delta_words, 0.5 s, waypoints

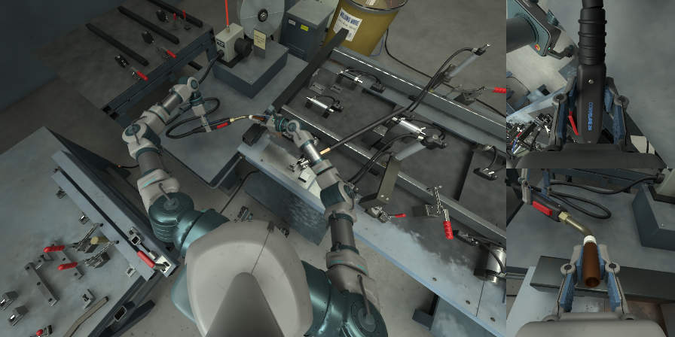R 23 689 540, -73 41 54, 52 -17 83, 19. L -234 751 533, 22 89 -39, -13 42 90, 36. Base. Camera 950, 0 93 37, 100 0 0

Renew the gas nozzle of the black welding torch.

R left 8 down 2 away 1 tipnear 39 cw 21 tipleft 29 close 19 L right 5 up 4 tipaway 1 cw 1 tipright 2 close 36 B500500500
